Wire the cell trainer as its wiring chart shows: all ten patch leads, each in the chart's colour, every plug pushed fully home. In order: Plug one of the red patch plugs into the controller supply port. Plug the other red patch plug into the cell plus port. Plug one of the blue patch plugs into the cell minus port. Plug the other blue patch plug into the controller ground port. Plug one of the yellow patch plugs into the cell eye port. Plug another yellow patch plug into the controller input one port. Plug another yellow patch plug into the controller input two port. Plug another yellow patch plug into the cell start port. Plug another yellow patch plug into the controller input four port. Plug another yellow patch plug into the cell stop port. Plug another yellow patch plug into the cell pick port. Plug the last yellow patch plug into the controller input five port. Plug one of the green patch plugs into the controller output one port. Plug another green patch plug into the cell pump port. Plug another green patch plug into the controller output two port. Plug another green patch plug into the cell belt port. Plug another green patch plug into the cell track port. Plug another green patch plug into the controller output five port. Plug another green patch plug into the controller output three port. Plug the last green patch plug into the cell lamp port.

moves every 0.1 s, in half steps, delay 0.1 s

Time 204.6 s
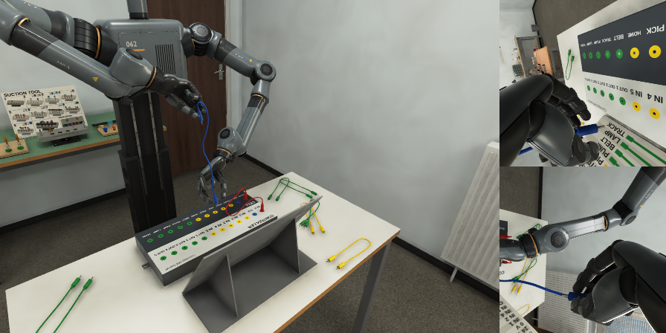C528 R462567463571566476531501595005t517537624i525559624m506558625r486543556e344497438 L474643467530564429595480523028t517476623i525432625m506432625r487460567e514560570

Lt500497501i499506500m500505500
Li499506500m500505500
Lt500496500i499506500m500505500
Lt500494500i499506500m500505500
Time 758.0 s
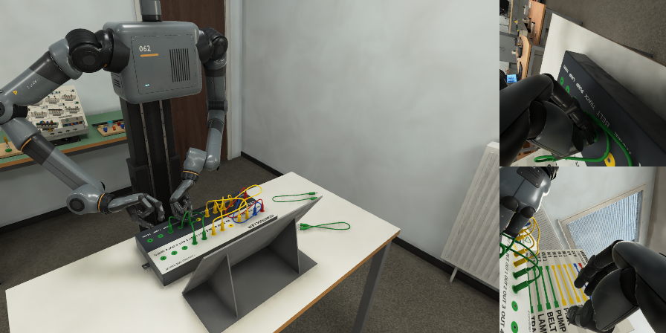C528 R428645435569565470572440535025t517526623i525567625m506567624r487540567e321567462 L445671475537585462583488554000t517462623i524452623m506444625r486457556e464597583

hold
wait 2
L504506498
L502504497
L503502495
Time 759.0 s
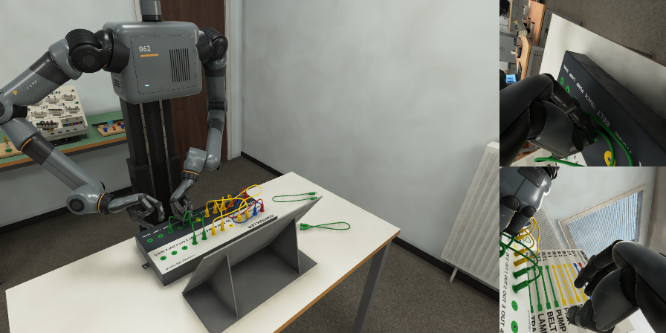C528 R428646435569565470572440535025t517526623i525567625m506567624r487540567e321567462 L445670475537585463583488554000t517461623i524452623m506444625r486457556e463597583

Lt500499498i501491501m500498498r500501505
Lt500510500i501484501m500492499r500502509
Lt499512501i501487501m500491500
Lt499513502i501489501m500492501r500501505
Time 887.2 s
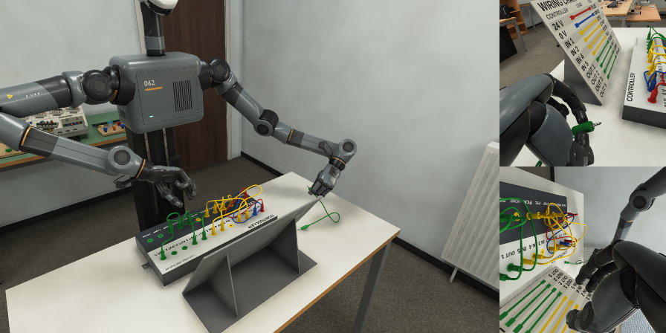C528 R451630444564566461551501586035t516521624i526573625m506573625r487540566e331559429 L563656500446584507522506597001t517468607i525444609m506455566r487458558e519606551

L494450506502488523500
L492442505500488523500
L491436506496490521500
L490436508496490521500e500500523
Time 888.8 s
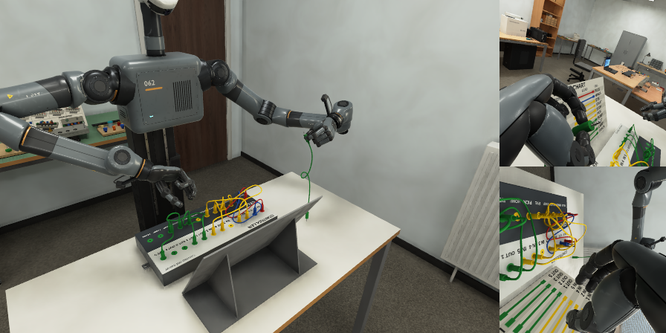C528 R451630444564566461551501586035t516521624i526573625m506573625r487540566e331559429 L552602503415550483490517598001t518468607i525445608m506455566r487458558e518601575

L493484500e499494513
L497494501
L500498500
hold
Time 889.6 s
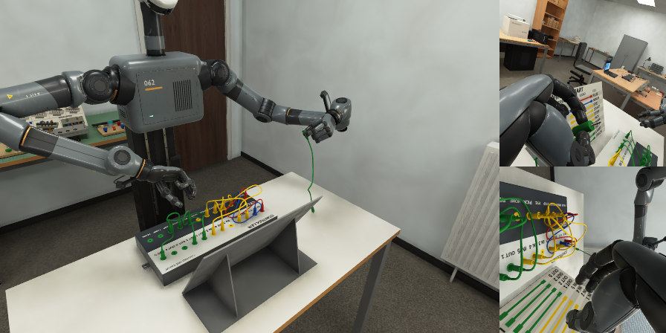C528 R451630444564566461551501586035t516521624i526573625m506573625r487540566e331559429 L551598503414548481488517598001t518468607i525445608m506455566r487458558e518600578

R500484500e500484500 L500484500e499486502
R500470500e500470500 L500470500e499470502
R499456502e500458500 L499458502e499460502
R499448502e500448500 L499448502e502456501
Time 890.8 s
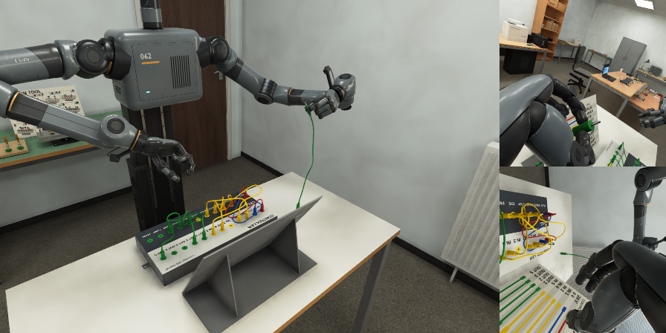C528 R451607444564566461551501586035t516521624i526573625m506573625r487540566e331537429 L551576503414548481488517598001t518468607i525445608m506455566r487458558e518579578

hold
hold
hold
Lt500496499i500503499
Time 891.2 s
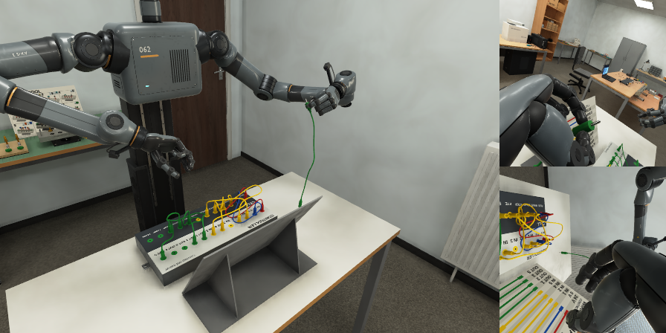C528 R451604444564566461551501586035t516521624i526573625m506573625r487540566e331534429 L551573503414548481488517598001t518468607i525445608m506455566r487458558e518575578

hold
hold
hold
hold
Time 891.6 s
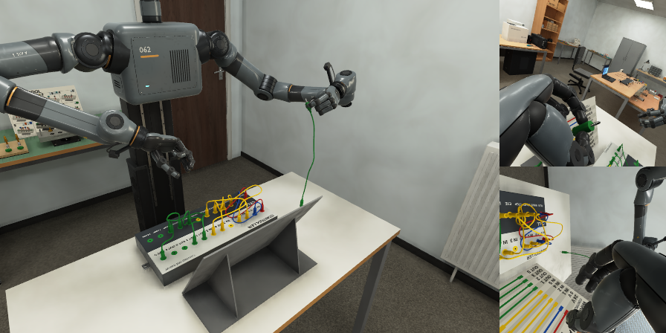C528 R451604444564566461551501586035t516521624i526573625m506573625r487540566e331533429 L551573503414548481488517598001t517468607i525445608m506455566r487458558e518575578

hold
hold
hold
hold
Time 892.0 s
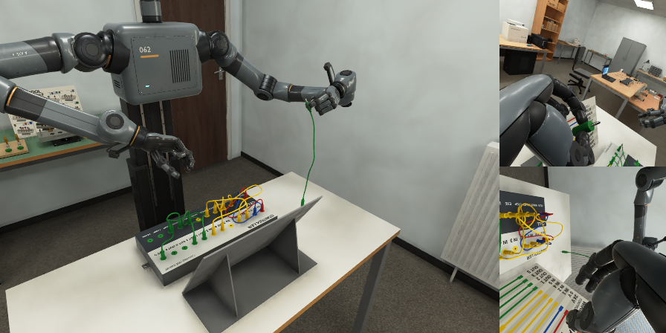C528 R451604444564566461551501586035t516521624i526573625m506573625r487540566e331533429 L551573503414548481488517598001t517468607i525445608m506455566r487458558e518575578

hold
hold
hold
hold
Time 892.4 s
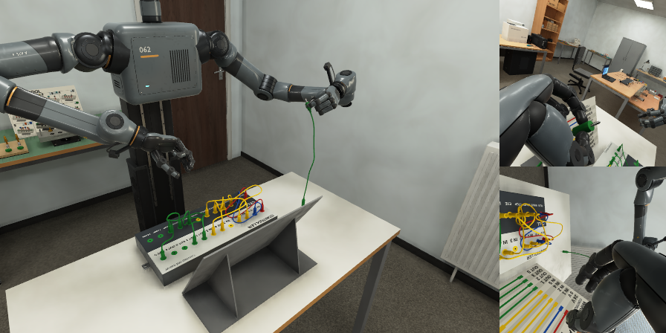C528 R451604444564566461551501586035t516521624i526573625m506573625r487540566e331533429 L551573503414548481488517598001t517468607i525445608m506455566r487458558e518575578

hold
hold
hold
hold
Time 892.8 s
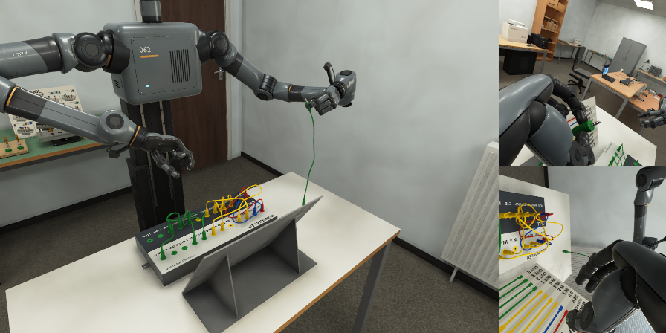C528 R451604444564566461551501586035t516521624i526573625m506573625r487540566e331533429 L551573503414548481488517598001t517468607i525445608m506455566r487458558e518575578

hold
hold
hold
hold
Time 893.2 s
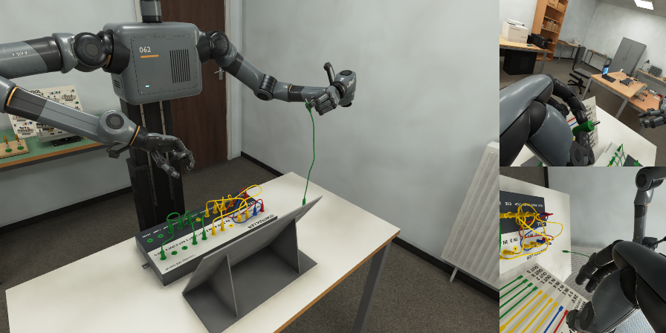C528 R451604444564566461551501586035t516521624i526573625m506573625r487540566e331533429 L551573503414548481488517598001t517468607i525445608m506455566r487458558e518575578

hold
hold
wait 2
L495488497e504490509
L489474491499500502500e506484518
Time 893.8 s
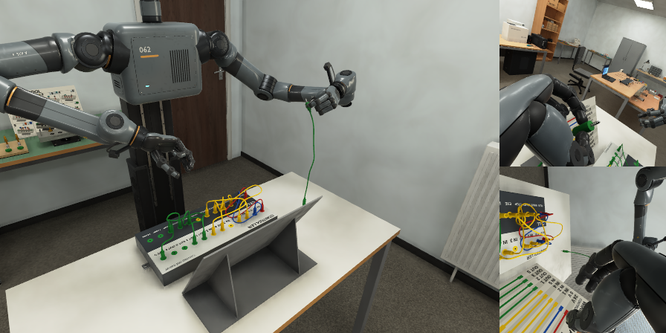C528 R451604444564566461551501586035t516521624i526573625m506573625r487540566e331533429 L551573503414548481488517598001t517468607i525445608m506455566r487458558e518575578

L487464487
L483460485497498501500
L483458482497498501500
L483460482498498503500
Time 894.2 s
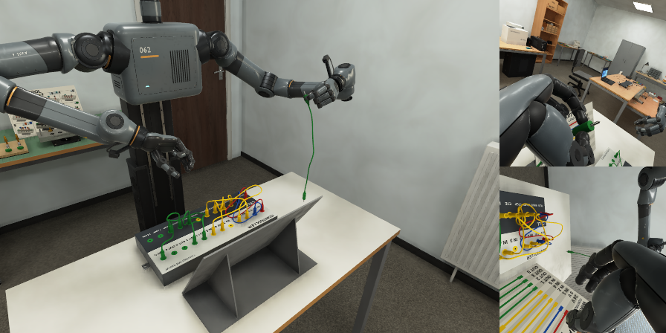C528 R451604444564566461551501586035t516521624i526573625m506573625r487540566e331533429 L547565500414548480487518598001t517468607i525445608m506455566r487458558e519572580

L481460481
L480460479
L481462477497500501500
L480464476496500502500
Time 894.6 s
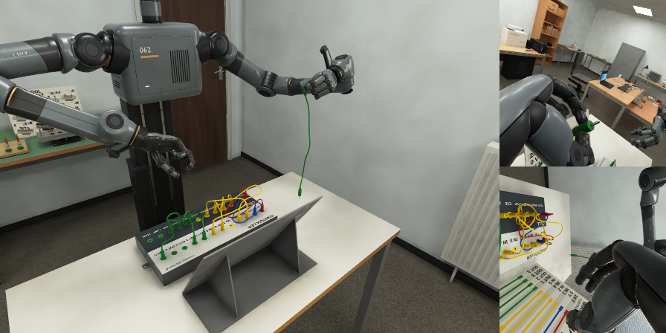C528 R451604444564566461551501586035t516521624i526573625m506573625r487540566e331533429 L543556495414546479487519597001t517468607i525445608m506455566r487458558e520571580

L478466475
L476468474499502502500
L475470473e511488490
L473472472500504500500e516474501
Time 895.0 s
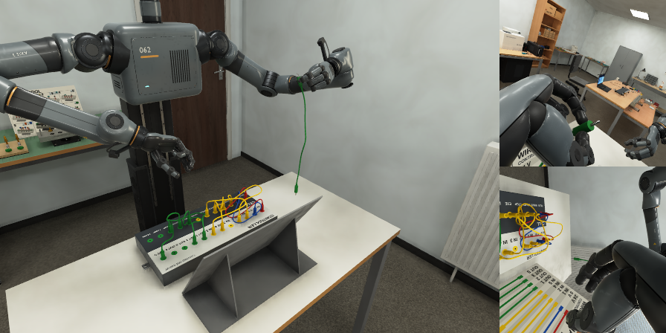C528 R451604444564566461551501586035t516521624i526573625m506573625r487540566e331533429 L538549490413545480488520597001t517468607i525445608m506455566r487458558e522570577

L474472470500504500500e520464505
L475470468500504500500e521462504
L473472467500504500500e522464499
L473476467500504500500e519466495
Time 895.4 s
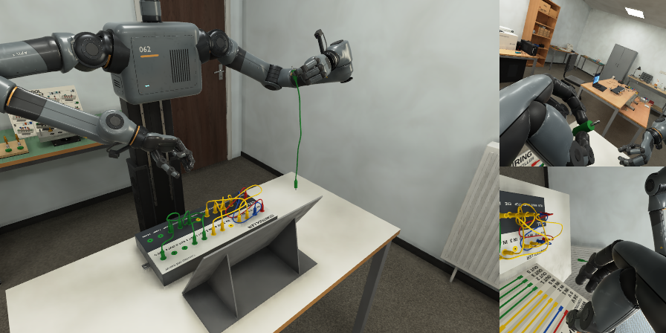C528 R451604444564566461551501586035t516521624i526573625m506573625r487540566e331533429 L533542483413545483491520598001t517468607i525445608m506455566r487458558e525564577

L474478465499504502500e518468494
L473476467499504502500e517468492
L472478466500504500500e517472487
L471480463500504500500e517472484
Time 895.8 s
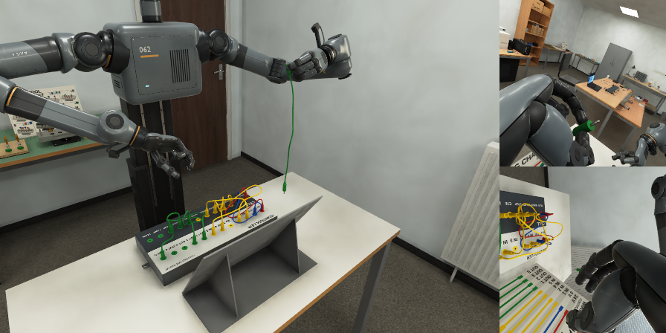C528 R451604444564566461551501586035t516521624i526573625m506573625r487540566e331533429 L527537476412545486495520598001t517468607i525445608m506455566r487458558e530556576

L471482463500504500500e515472483
L470482465e512472484
L467484466498504499500e513476482
L466486467500504500500e513478480
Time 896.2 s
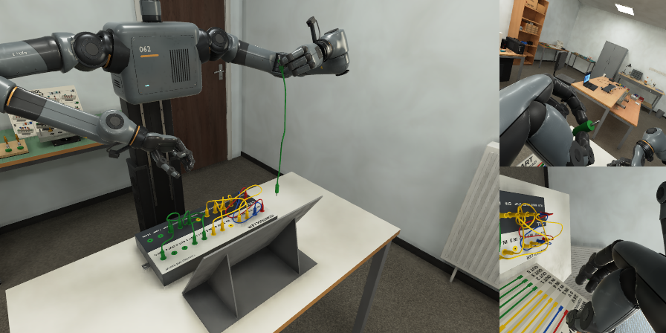C528 R451604444564566461551501586035t516521624i526573625m506573625r487540566e331533429 L521534468411545489498519598001t517468607i525445608m506455566r487458558e533550572

L465486465500504500500e511480474
L466486463500506500500e511480471
L465490465500506500500e510484469
L467492466500504500500e509486470
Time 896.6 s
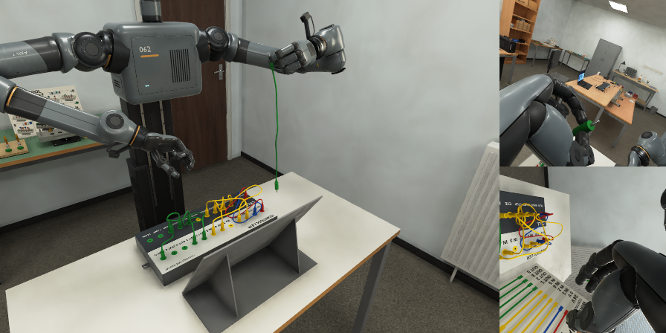C528 R451604444564566461551501586035t516521624i526573625m506573625r487540566e331533429 L513531460411545494503519598001t517468607i525445608m506455566r487458558e536545566

L467492466498506499500e507486469
L466490467497506501500
L466490467500504500500e505486468
L464492466500504500500e505482468
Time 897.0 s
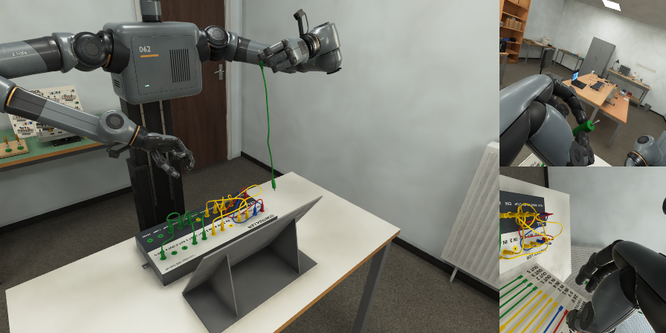C528 R451604444564566461551501586035t516521624i526573625m506573625r487540566e331533429 L506529453411545497507520598001t517468607i525445608m506455566r487458558e538543559

L466492467500506500500
L463494468500506500500e503486464
L464492466500506500500
L463492465e501486463
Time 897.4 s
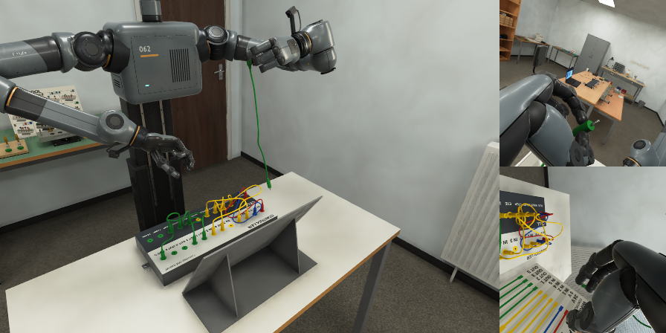C528 R451604444564566461551501586035t516521624i526573625m506573625r487540566e331533429 L498527445411545502512519597001t517468607i525445608m506455566r487458558e538540551

L463496468500504500500
L463496468498506499500
L463498468498506499500e496492460
L462498467500506500500
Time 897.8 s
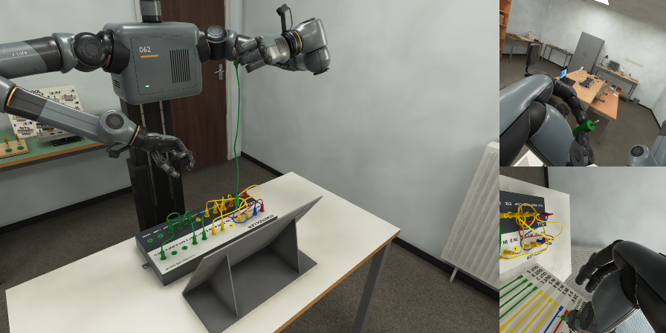C528 R451604444564566461551501586035t516521624i526573625m506573625r487540566e331533429 L490526438411545506516520597001t517468607i525445608m506455566r487458558e538538542

L467496470500504500500t502495498i500503499
L472496476500502500500
L480498483500502500500e496490479
L486500489
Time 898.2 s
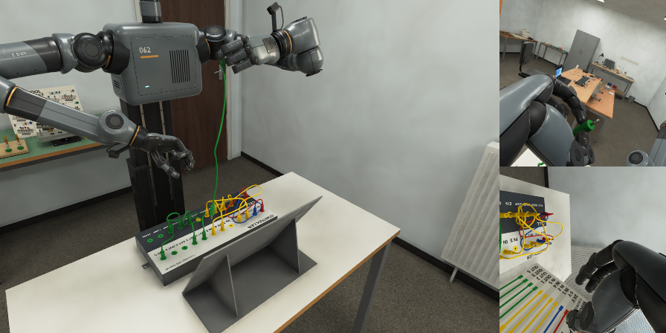C528 R451604444564566461551501586035t516521624i526573625m506573625r487540566e331533429 L484526432411545509519519596001t518467607i525444609m506455566r487458558e537536534

L493498496
hold
hold
hold
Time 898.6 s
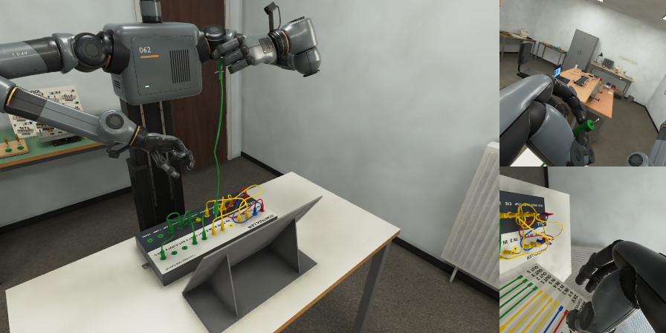C528 R451604444564566461551501586035t516521624i526573625m506573625r487540566e331533429 L482526431411545509520520596001t518467607i525444609m506455566r487458558e537535532

hold
hold
hold
hold
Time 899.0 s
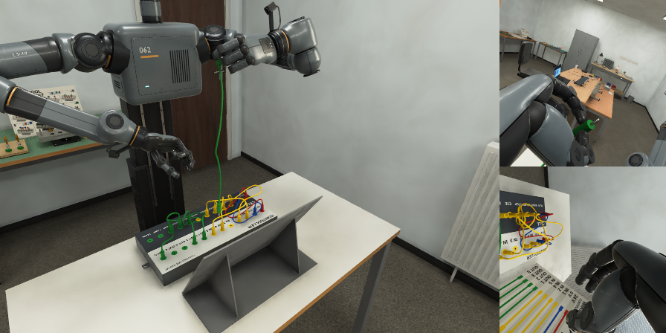C528 R451604444564566461551501586035t516521624i526573625m506573625r487540566e331533429 L482526431411545509520520596001t518467607i525444609m506455566r487458558e537535532

hold
hold
hold
hold
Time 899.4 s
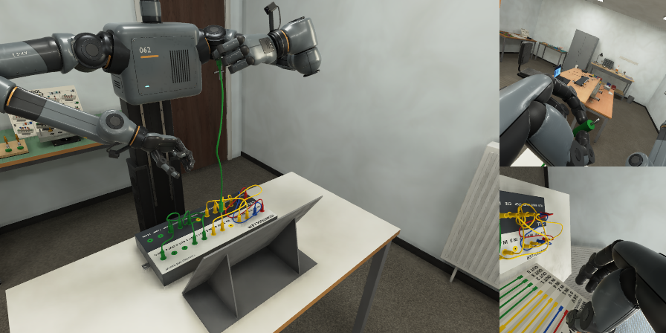C528 R451604444564566461551501586035t516521624i526573625m506573625r487540566e331533429 L482526431411545509520520596001t518467607i525444609m506455566r487458558e537535532

hold
hold
hold
hold
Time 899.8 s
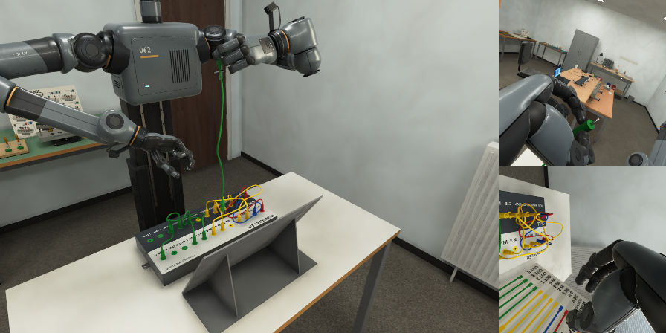C528 R451604444564566461551501586035t516521624i526573625m506573625r487540566e331533429 L482526431411545509520520596001t518467607i525444609m506455566r487458558e537535532

hold
Lt501496499
hold
hold
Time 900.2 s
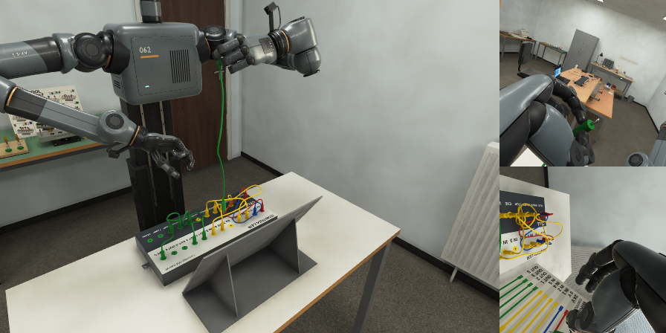C528 R451604444564566461551501586035t516521624i526573625m506573625r487540566e331533429 L482526431411545509520520596001t518467607i525444609m506455566r487458558e537535532

hold
hold
hold
hold
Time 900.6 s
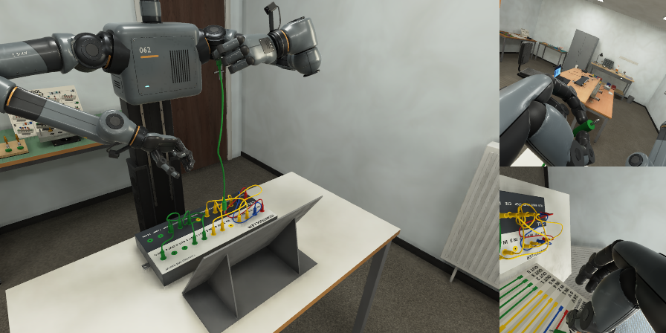C528 R451604444564566461551501586035t516521624i526573625m506573625r487540566e331533429 L482526431411545509520520596001t518467608i525444609m506455566r487458558e537535532

hold
hold
hold
hold
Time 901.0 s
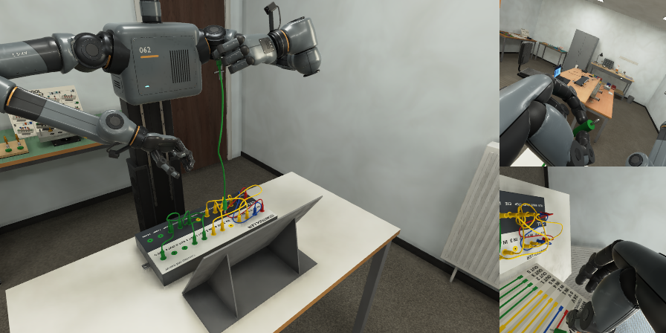C528 R451604444564566461551501586035t516521624i526573625m506573625r487540566e331533429 L482526431411545509520520596001t518467608i525444609m506455566r487458558e537535532

hold
R509508494
R517520484500496500500
R525530475500494500500
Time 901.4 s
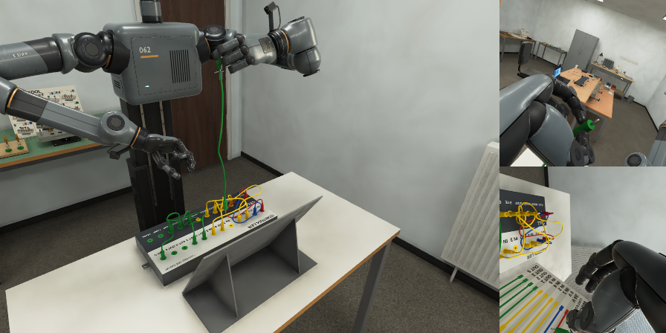C528 R452605443564566461551501586035t516521624i526573625m506573625r487540566e332534428 L482526431411545509520520596001t518467608i525444609m506455566r487458558e537535532

R531534469498492499500
R533534469498492499500
R536532468500492500500 L500500500
R539528470501492498500
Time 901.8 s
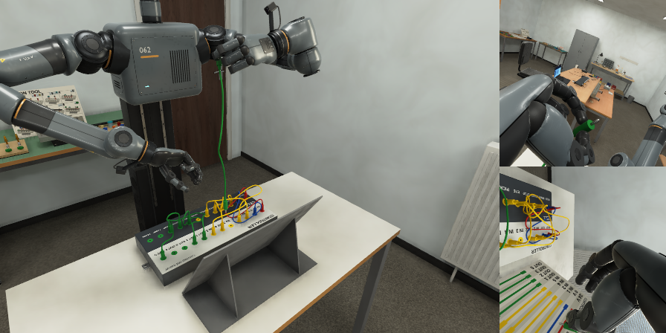C528 R459613436567565465545502589035t516521624i526573625m506573625r487540566e340538422 L482526431411545509520520596001t518467608i525444609m506455566r487458558e537535532

R543524472499492497500
R543520475498492499500
R546518474500492500500
R549512474500492500500
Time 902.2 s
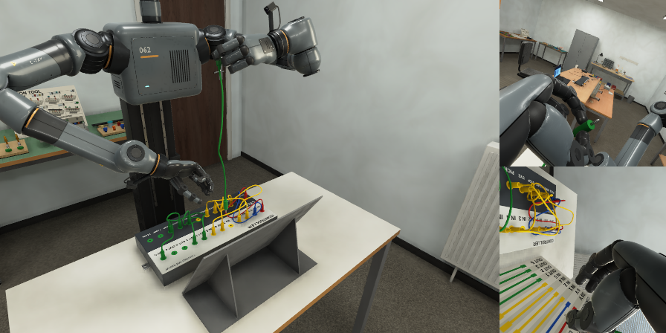C528 R469618431570564469540502592035t516521624i526573625m506573625r487540566e352540416 L482526431411545509520520596001t518467608i525444609m506455566r487458558e537535532

R550506472498494499500
R544502478
R538498484500498500500
R530498490
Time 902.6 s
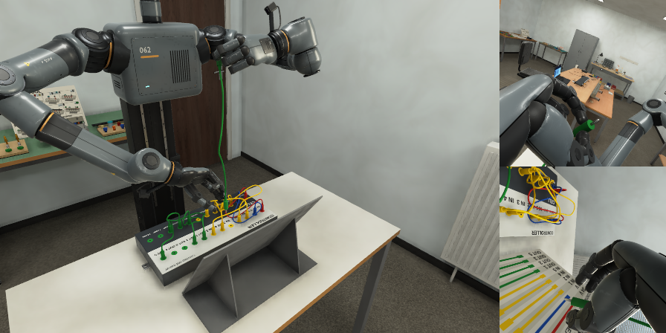C528 R478619426571564471536502593035t516521624i526573625m506573625r487540566e363540412 L482526431411545509520520596001t518467608i525444609m506455566r487458558e537535532

R520498494
R511498497
hold
hold
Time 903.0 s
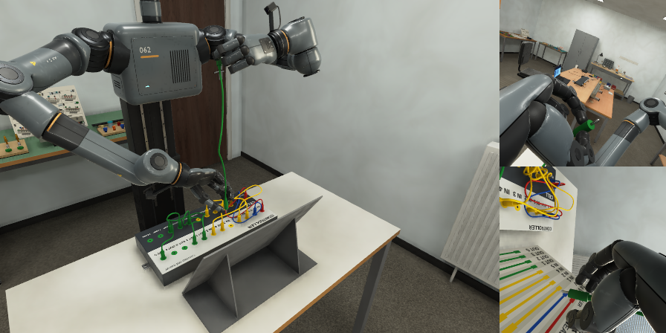C528 R483619424571564472536502593035t516521624i526573625m506573625r487540566e368540411 L482526431411545509520520596001t518467608i525444609m506455566r487458558e537535532

hold
R501500503
R503502507t500503500i500497500m500497500
Rt500505500i500495500m500495500
Rm500495500
Rt500504500i500495500m500495500
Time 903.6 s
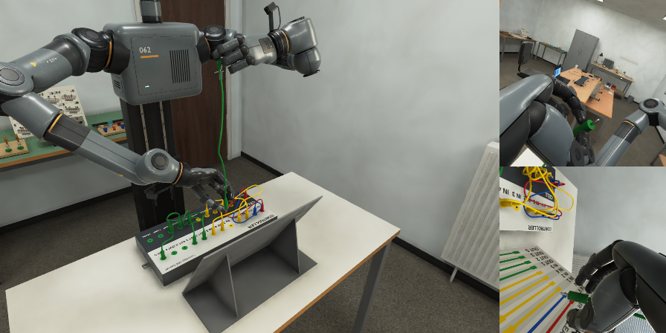C528 R484619425571564471536502593030t516524624i526571625m506570625r487540566e369540411 L482526431411545509520520596001t518467608i525444609m506455566r487458558e537535532

Rt500504500i500495500m500495500
Rt500504500i500495500m500495500
Rt500504500i500495500m500495500
Rt500504500i500495500m500495500
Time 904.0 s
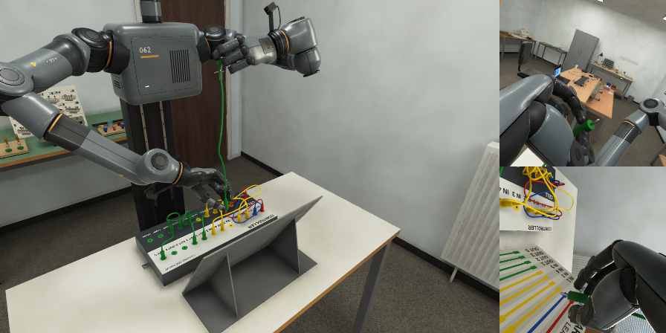C528 R484619425571564471536502593019t516528624i525565625m506564625r487540566e369540411 L482526431411545509520520596001t518467608i525444609m506455566r487458558e537535532

Rt500504500i500495500m500495500
Rt500504500i499495500m500495500
Rt500504500i499495500m500495500
Rt501500500i499494500m500494500
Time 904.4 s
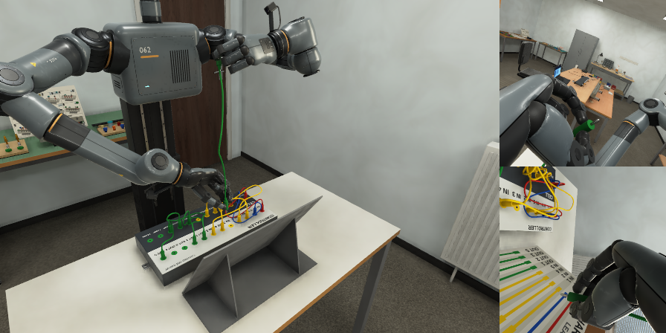C528 R484619425571564471536502593009t517533624i525559625m506558625r487540566e369540411 L482526431411545509520520596001t518467608i525444609m506455566r487458558e537535532

Rt501503499i500498499m500499499
Rt501508497i500498498m500498498r500501498
Rt501513496i500498498m500498498r500500497
Rt500511497i500497499m500497498r500500497
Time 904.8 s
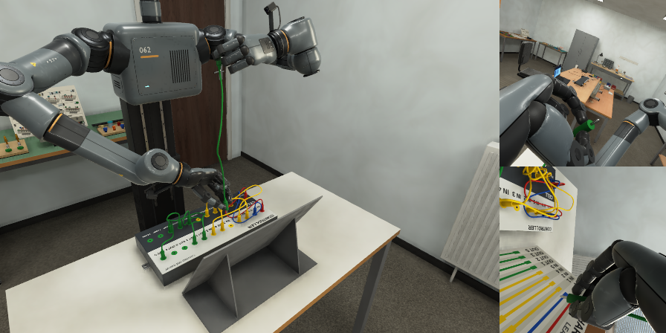C528 R484619425571564471536502593007t517533624i524557625m506556625r487540566e369540411 L482526431411545509520520596001t518467608i525444609m506455566r487458558e537535532

Rt500509498i500495499m500496498r500500497
Rt501508498r500500497
Rm500495498r500500497
Rt501509497r500500497
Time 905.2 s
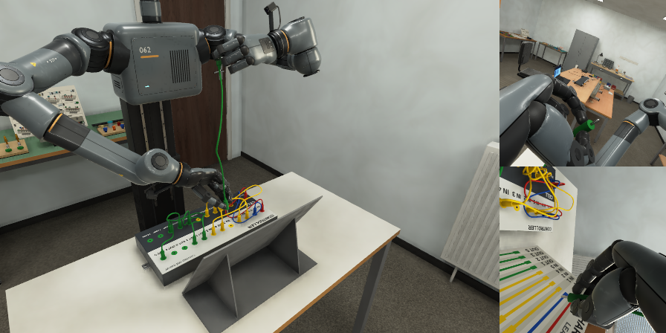C528 R484619425571564471536502593006t517535623i524557625m506557625r487540562e369540411 L482526431411545509520520596001t518467608i525444609m506455566r487458558e537535532

hold
Rr500501498
Lt500497499i500504498
hold
